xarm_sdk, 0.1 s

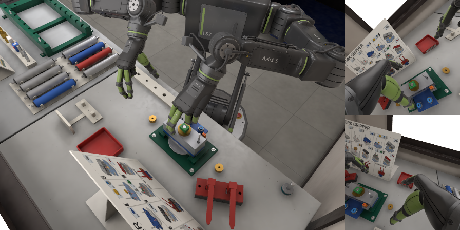R 455 -161 164, 19 40 -90, 91 -42 0, 96, tips 15 -12 123, 23 102 126, 6 106 126, -10 40 66, -21 39 60. L 520 2 160, -1 0 -100, -91 41 1, 96, tips 15 12 123, 24 -106 124, 6 -106 125, -10 -41 66, -21 -39 60. Base. Camera 931 105 757, -55 -19 -81, -34 94 1
right.set_servo_cartesian([455.4, -161.4, 164.4, 179.8, -26.1, 65.3])
right.set_gripper_position(850)
right.move_thumb(15.2, -12.5, 122.9)
right.move_index(23.3, 101.6, 125.6)
right.move_middle(6.3, 106.3, 125.6)
right.move_ring(-9.6, 39.9, 65.9)
right.move_little(-21.1, 38.8, 59.6)
left.set_servo_cartesian([519.6, 2.4, 160.0, 179.5, -0.2, -114.5])
left.set_gripper_position(850)
left.move_thumb(14.8, 12.1, 123.0)
left.move_index(23.6, -105.9, 124.2)
left.move_middle(6.2, -106.5, 125.0)
left.move_ring(-9.8, -40.5, 65.6)
left.move_little(-21.4, -39.1, 59.6)
base.move(0.0, 0.0, 0.0)

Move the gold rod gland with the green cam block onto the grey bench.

right.set_gripper_position(717)
right.move_thumb(15.2, 0.5, 124.9)
right.move_index(23.4, 93.1, 125.6)
right.move_middle(6.3, 94.8, 125.6)
right.move_ring(-9.6, 39.9, 65.8)
right.move_little(-20.9, 38.7, 59.6)
left.set_servo_cartesian([519.6, 1.8, 150.5, 179.5, -0.1, -114.5])
left.set_gripper_position(686)
left.move_thumb(14.8, -3.4, 124.0)
left.move_index(23.6, -91.9, 125.2)
left.move_middle(6.2, -94.5, 125.0)
left.move_ring(-9.8, -40.5, 65.7)
left.move_little(-20.7, -38.9, 59.6)
